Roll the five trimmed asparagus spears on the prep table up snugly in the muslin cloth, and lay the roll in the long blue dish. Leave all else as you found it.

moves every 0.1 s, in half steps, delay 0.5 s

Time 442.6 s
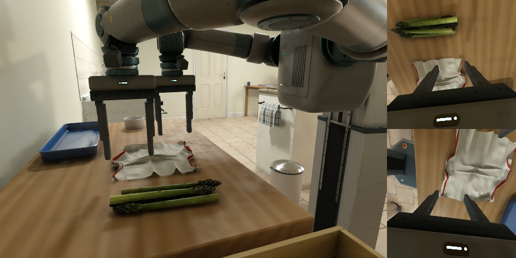C514 R483547424501600500403500474081e485462508 L463546373500600500403500475081e523476314

R464516493 L543518512501500498500
R468520493 L538522511
R478524497 L528524509
R488524499 L517524507
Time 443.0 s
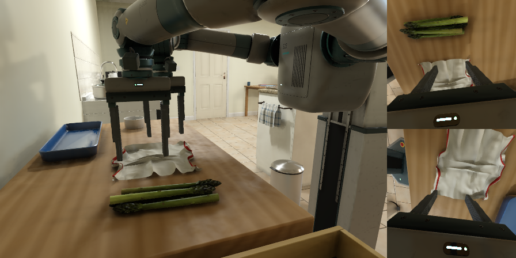C514 R476548424501600500403501474090e485464507 L470547373500600500403500475089e527475310

R497524501 L509524504
R502522501502500501505 L505524503500500500504
R503518502 L503522502
R503514502 L502518501
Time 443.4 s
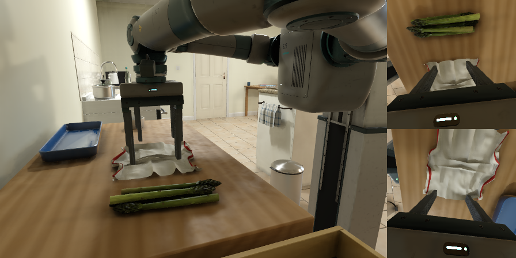C514 R470552422501600500403501474093e484467505 L477551375500600500403500475092e529477308

R503508502499500502497
L502504501
hold
hold
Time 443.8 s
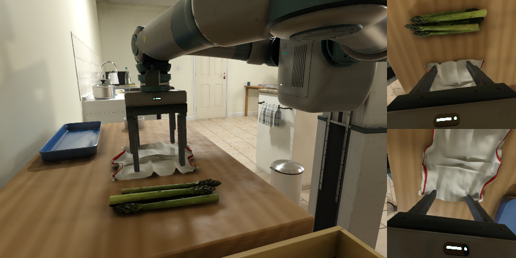C514 R469556422501600500403501474098e484470504 L478555376500600500403500475097e529480308

L501498503499500502503
hold
L501498503500500500494
hold
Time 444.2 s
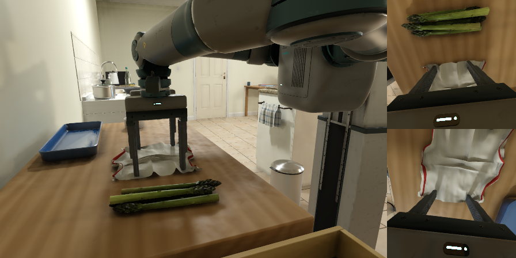C514 R469558422500600500403500474095e484471504 L478557375501600500403501475096e529481308

R502498501
hold
hold
R502502501 L502500501
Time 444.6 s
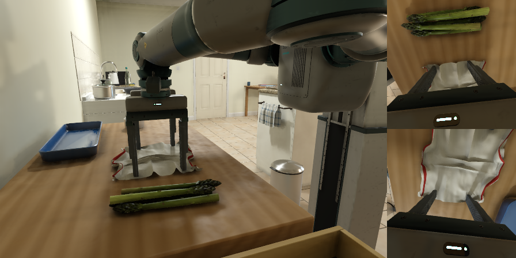C514 R469558422500600500403500474095e484471504 L478558375500600500403500475099e529481308

R502510501 L502506501
R501514503 L502510501
R501512503 L503510502
R502510504 L503508502
L503508502
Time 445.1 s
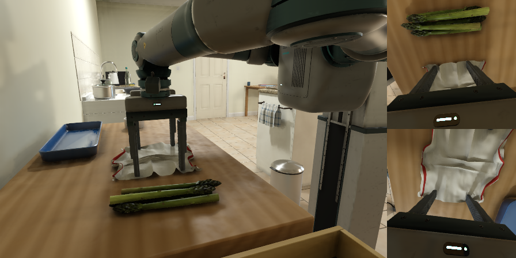C514 R469558422500600500403500474095e484471504 L478558375500600500403500475094e529481308

R502506504
hold
L502506501
hold
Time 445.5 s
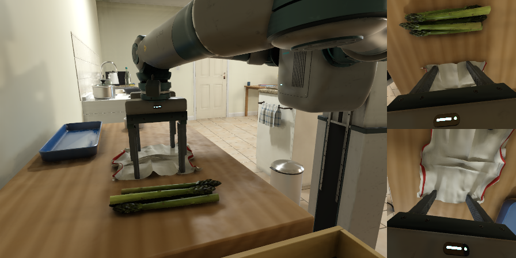C514 R469559422500600500403500474095e484472504 L478559375500600500403500475094e529482308

R502502504500500500503 L503504499498500499504
R500500507 L504504498
R499500512500500500505 L504504493500500500505
R498502513 L506504492
R498502513500500500504 L507504490500500500504
R499504512 L507504490
R498504513500500500504 L507504490498500499504
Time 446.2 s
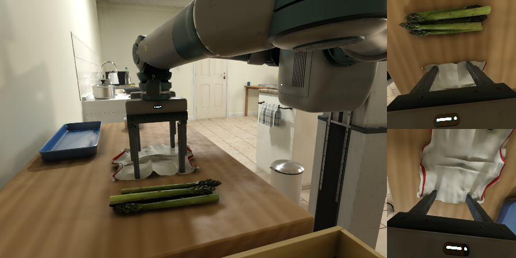C514 R469559422500600500403500474097e484472504 L478559375500600500403500475097e529482308

R498504513 L505504489
R497504515500500500504 L505504489498500499503
R497504515 L505504489
R497504515500500500504 L507504490498500499504
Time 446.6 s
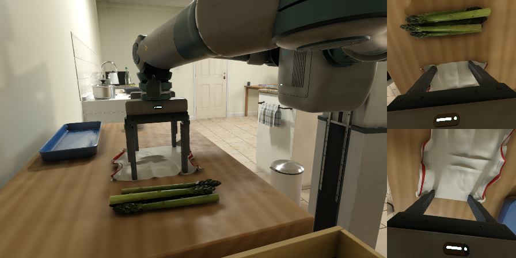C514 R469559423500600500403500474106e484472505 L479559374500600500403500475105e530482307

R498506513 L507504490
R500504514500500500505 L507506490500500500504
R499504516 L505504489
R499506516503500499504 L505504489498500499504
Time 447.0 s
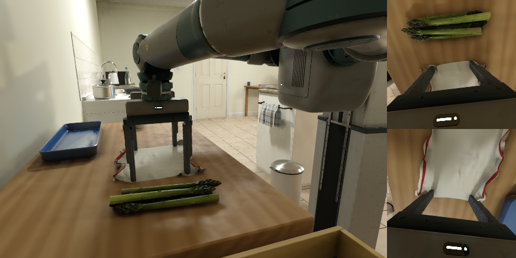C514 R468559425500600499403500474113e484472507 L479559373500600500403500475112e531482306

R497506515 L505506489
R497504515500500500504 L505504489498500499504
R499504516500500500500 L505504489
R500506514 L506506492
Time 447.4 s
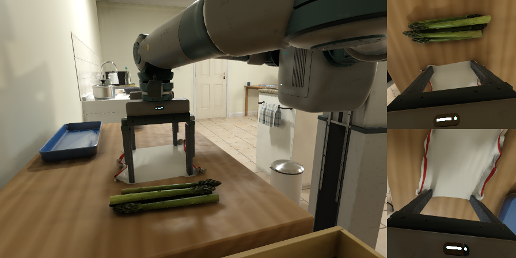C514 R467559426500600499403500474121e484472508 L480559371500600500403500475120e532482305

L504504493
R500504507
hold
L504506498
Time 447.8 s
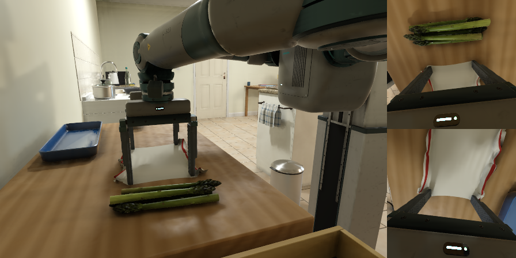C514 R467559428500600499403500474128e484472509 L480559369500600500403500475127e533482304

R500506507
hold
R501506506
hold
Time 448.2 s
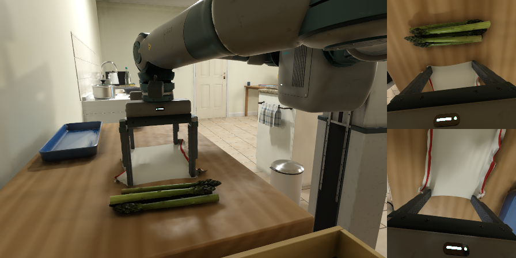C514 R467559429500600499403500474128e484472511 L480559368500600500403500475127e534482303

hold
R501498506 L503498499
R499490504 L503490499
R501480503 L502480501
R503468502 L502468504
R504460505 L503460502
R503460507 L504458498
R501462510 L504462493
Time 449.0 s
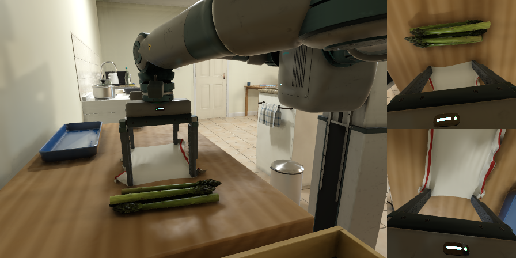C514 R467559429500600499403500474128e484472511 L480559368500600500403500475128e534482303

R498464513 L504466491
R498470513 L504470491
R498476513 L506476492
L505484496
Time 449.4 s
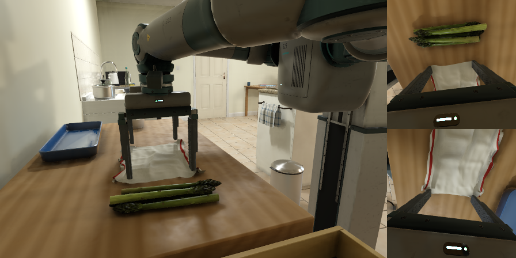C514 R467554430500600500403500474128e484470511 L480554368500600500403500475128e534481303

R501492506
hold
hold
R508496498500494500500 L496496502500506500500
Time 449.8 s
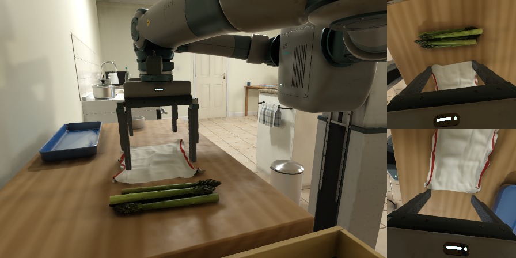C514 R466549431500600500403500474128e485466513 L481549366500600500403500475128e536478302

R515496496500486500497 L491494503500512500497
R523494491500478500500 L483494503500522500507
R529494488500472500500 L479494503500528500500
R532494485500470500500 L476494503499532502500
R533494483500468500496 L475492505499532502495
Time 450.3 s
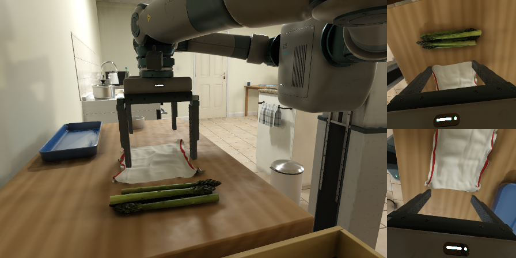C514 R466547432500600500403500474128e485465514 L481547366500600500403500475128e536477302

R531494482500468500500 L477492506499532502500e482492517
R531496479500468500500 L478492507500532500500
R529496478502468501500 L478494507500532500500
R529496478502468501496 L478496507500532500496
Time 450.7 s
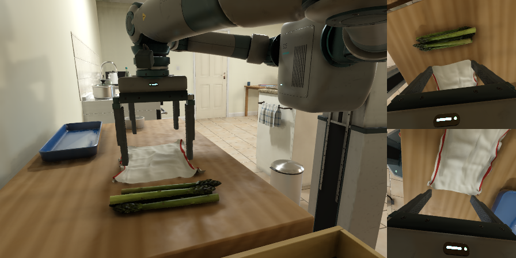C514 R469547430500600500407500464125e485465513 L479547366501600500401501485125e535477303

R526496476500468500500 L478496507499532502500
R526498476500468500500e499500473 L480498508499532502500
R525498473500468500500 L481498511499534502500
R524498471500468500500 L481498511500534500497
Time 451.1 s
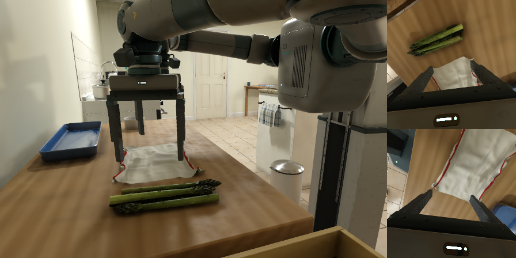C514 R474546427500600500415500447121e485465511 L474546366500600500400500505120e532476305

R524498471500468500500 L479498513500532500507
R526498469500468500496 L478498514500532500500
R526498469500468500500 L479498517500532500500
R526498469498468499500 L481498518500532500497
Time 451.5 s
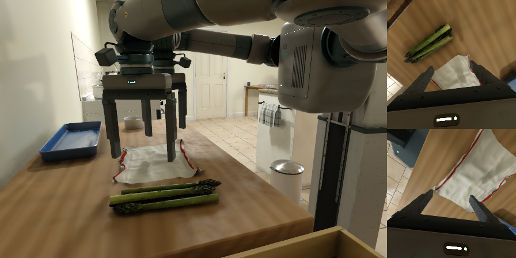C514 R478546423500600501427500432117e485465506 L470546367500600500403500524116e530476307

R524498468498466499500 L481498518500532500500
R523498465500466500500 L481498518499534502500
R524500463500468500500 L481500518499532502500
R524500463500468500497 L482500519500532500497
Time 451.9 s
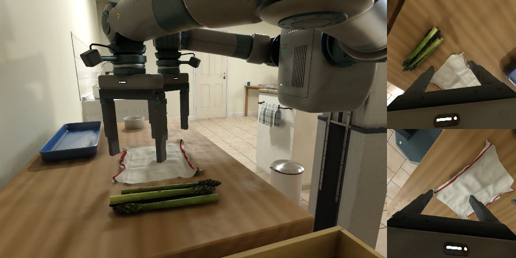C514 R482546418500600501441500419113e485465501 L467546369501600500409501542113e527476310

R523498465500468500500 L481502521500532500500
R521498466500468500500 L482502519500534500500
R519498465500468500500 L484502521500534500500e484498521
R517498463500468500497 L485502519500532500500
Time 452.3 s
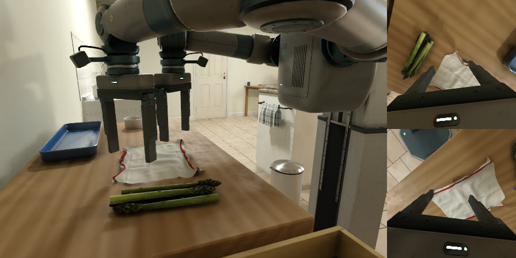C514 R486546412500600501458501409113e485466496 L463546372501600500419501559110e524477313

R517498461500468500507 L486502517500532500500
R515500460498468499500 L487504516499532502496
R516506458498468499500 L490506515499532502500
R514510457499468502500 L493506514500532500500
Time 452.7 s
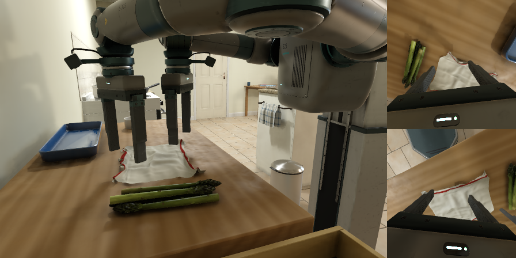C514 R490546405500600501476501403110e486467489 L459546375501600499432501573107e521478317

R515516460499468502500 L494506513500532500500
R513520466499468502503 L495508511500532500500
R510526478500474500500 L496514509502526501500
R505530489500482500495 L500522507502518501503
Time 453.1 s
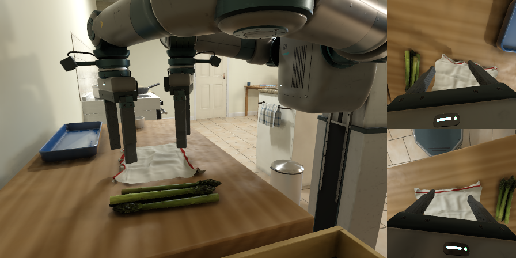C514 R492546399500600501495501400107e487468482 L457547377501600499447501585102e518477320

R503532495 L501530506500510500500
R504532501e499518497 L502532504
R503522502e499512497 L499522504500502500496
Re500504500 L501510503
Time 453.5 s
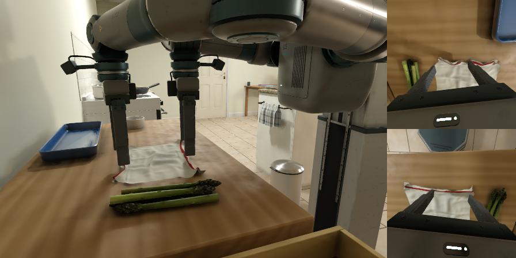C514 R495549392500600501514501401110e488471475 L455549379501600499464501593103e517479322

hold
hold
hold
hold
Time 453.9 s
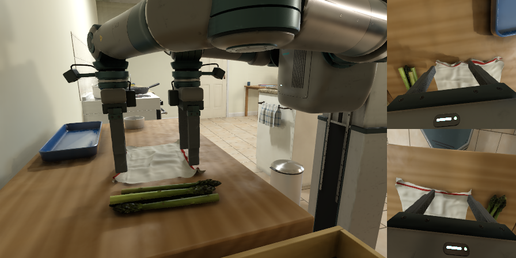C514 R495554390500600501522501402105e489474473 L455554380501600499472501596106e516481322

hold
hold
R501502503 L502502504
R501506503498500499500 L501508506
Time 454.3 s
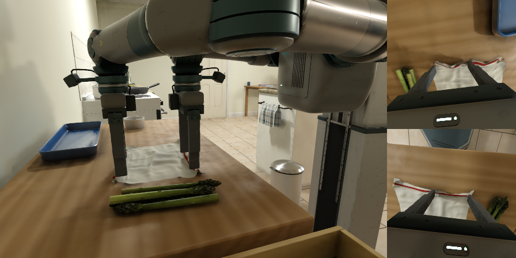C514 R495556390500600501522501402105e489474473 L454555380501600500473501596102e516482322

R501510503 L501512506
R499510502 L501512506
R499510502 L501512506
R502510501 L501512506
L501508506
R502502501
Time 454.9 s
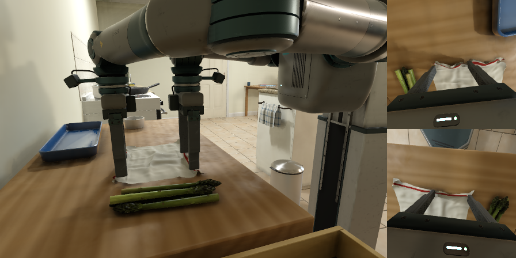C514 R495556390500600501522501402105e489475473 L454556380501600500473501596102e516483322

hold
hold
R502504501 L502504501
R502512501 L502510501
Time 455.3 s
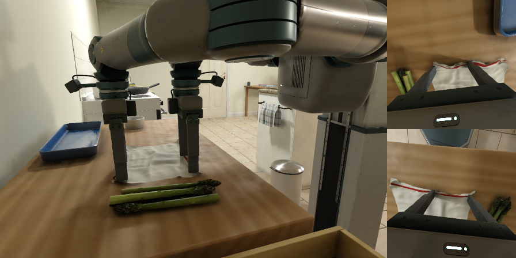C514 R495558390501600500522500402105e489476473 L454559381501600500473501596102e516484323

R502518501 L502514501
L502512501
R501514503500500500500 L502510501
R501512503
R501510503 L502512501
hold
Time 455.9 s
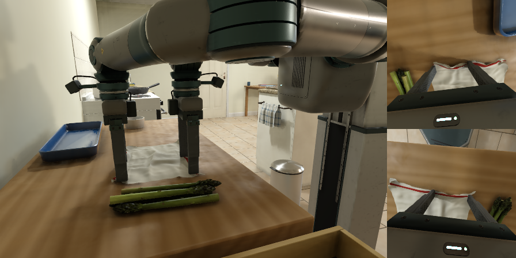C514 R495559390501600500522500402105e489477473 L454559381500600500473500596101e516484323

L502510501
R501508503
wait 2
L500508500497500501503
L497508498
R505508503500500500503 L493510496498500499504
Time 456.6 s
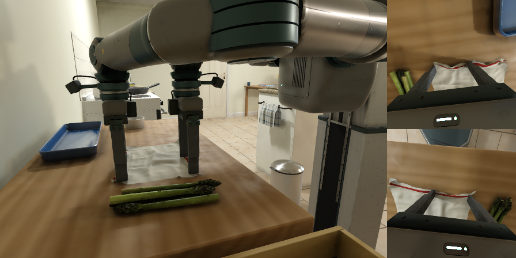C514 R495559390500600500522500402105e489477473 L454559381500600500473500596101e515485323

R509508504 L490510493
R514508507500498500506 L488510492498502499503
R517508507 L487510491
R519508508500498500503 L487510491497502501504
R522510507 L487510491
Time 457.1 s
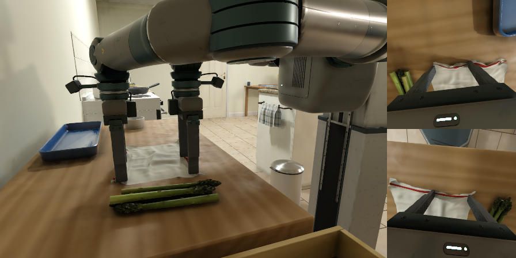C514 R495559390500600500522500402105e489477473 L454559381500600500473500596108e515485323

R522508507500500500504 L488510492497500501503
R522510507 L488510492
R521508509499498497503 L487510491497502501504
R521508509 L487510491
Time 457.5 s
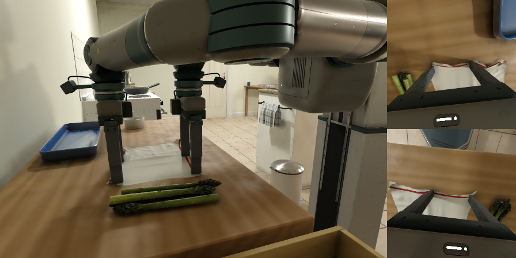C514 R496559390500600500523500403115e488477473 L452559380501600500474500597114e515485324

R521510509499498497504 L486510493497502501504
R522510507 L486510493
R522508507501500498504 L486510493497500501504
R523508508 L487510491
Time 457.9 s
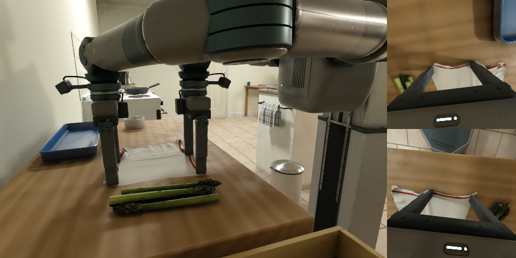C514 R499559391499600500523500403121e488476474 L450559379500600500474500597121e515485324

R520510506 L488510492
R516510506 L491510492497500501500
hold
R509508504 L498508496
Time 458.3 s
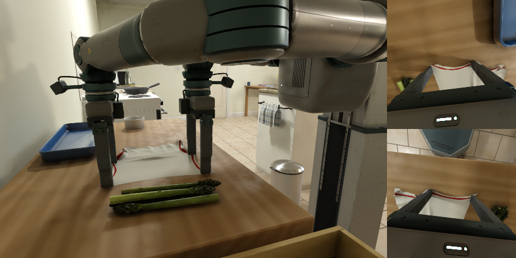C514 R501559392499600500524500403127e488476474 L448559378500600500475500597127e514485325

hold
L498510499
hold
R507510504
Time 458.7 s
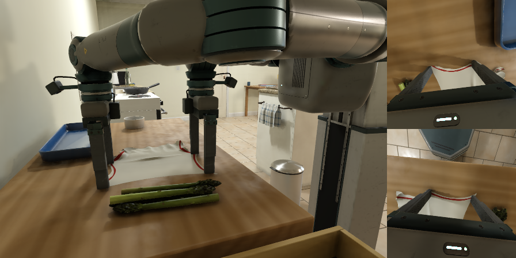C514 R503559392499600500523500403127e488476474 L446559377501600500476500597128e513485326

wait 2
R505498503 L501498498
R505486503 L501486498
R504470505 L499472502
R502458508500498500491 L500460507497502501491
R501466517500492500500 L501464517500508500500
R498482525498486499491 L501478524500516500491
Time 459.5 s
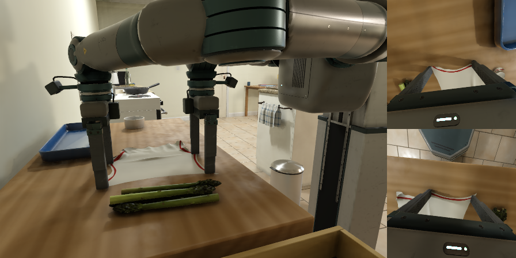C514 R503559392500600500523500403127e488476474 L446559377500600500476500597128e513485326

R492494531498480499491 L499492533500522500500
R487500537500478500491 L499500540500524500491
R483502547500478500491 L500502550500526500500
R479502556500478500491 L501500556500526500491e476498539
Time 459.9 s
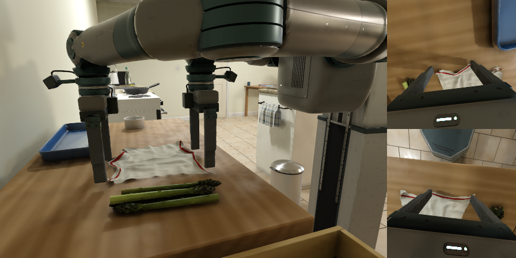C514 R504555393500600500524500403119e488473475 L445555377500600499476501597119e513484326

R477502564500478500491 L502500566499526502500
R474504572500478500491 L499500574499524502491
R470504581500478500491 L501504582500524500500
R467502586501480498491 L499504584500524500491
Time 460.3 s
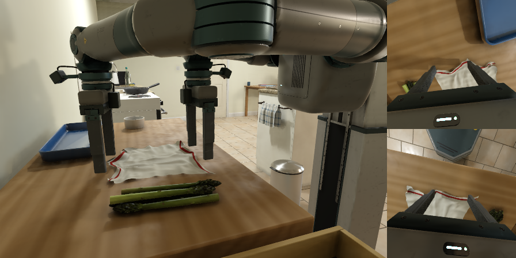C514 R502553398501600500535500406101e487473480 L445554382500600500488500599101e511483329

R476500565501486498491 L501502563
R487500537500494500491 L503500536500508500494
hold
R502498501502500501500
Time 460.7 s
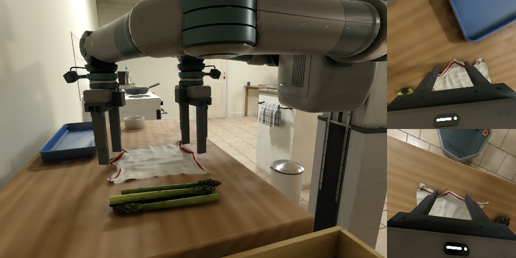C514 R497554409501600500547499412083e485473490 L444554393500600499503501600083e508482335

hold
R502498501
R502502501 L502500504
R502508501500498500505 L504506505502502501505
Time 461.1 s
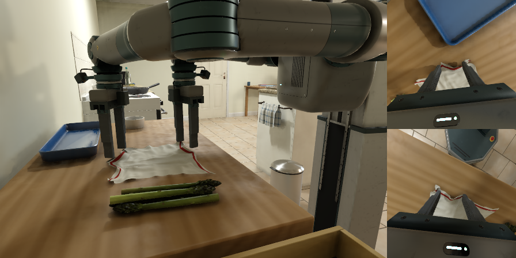C514 R493554419501600499553499415070e484473502 L444555403500600499512501599068e504483343

R500512500499498502504 L506512509502502501503
R500514500501498503500 L506514509
R499512502 L506512509
hold
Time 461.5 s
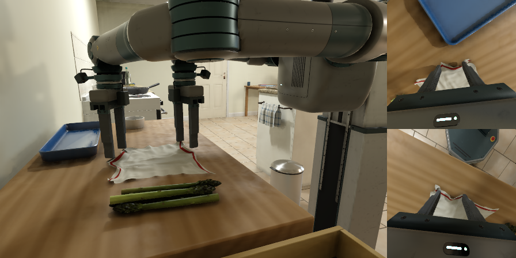C514 R493554418501600500553500415070e484473502 L444555403500600499512501599068e504483343

hold
hold
hold
hold
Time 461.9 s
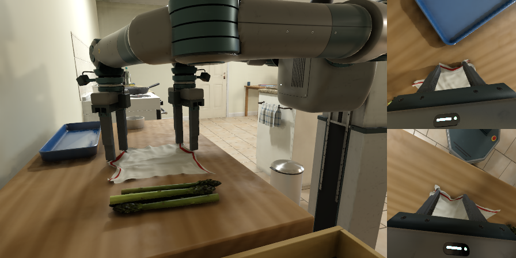C514 R493557418500600500554500416074e484474501 L445557404500600500513500599071e504484343

hold
R502506501 L503506499
R502518501 L502520501
R502526501 L502526501
R503522499 L502524501
R502520501
R502516501 L502518501
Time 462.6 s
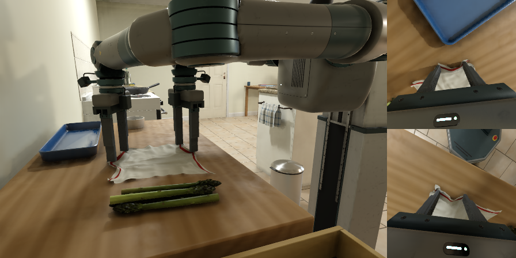C514 R493557418500600500554500416074e484475501 L445557404500600500513500599071e504485343

R502514501 L502514501
R502512501
R502510501 L502512501
hold
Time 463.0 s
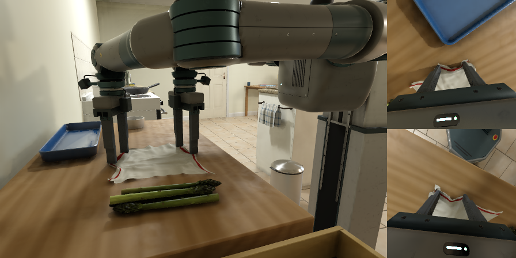C514 R493559418500600500554500416073e484476501 L445559404499600500513500599071e504486343

R502508504500502500506 L501510503500498500506
R503508507500506500500 L498508503500494500500
R503508509502508501506 L496508507500488500506
R504508512503510499500 L493508507500486500500
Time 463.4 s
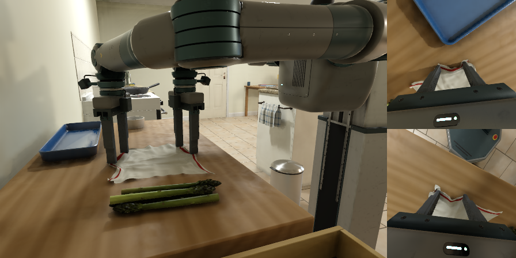C514 R493559418500600500554500416073e484476501 L445559404500600500513500599071e504487343

R504508512501512498505 L493508510500484500506
R504508515501512498500 L493508510500484500500
R506508513502512501506 L493508510500484500506
R504508515502510501500 L492508512500484500500
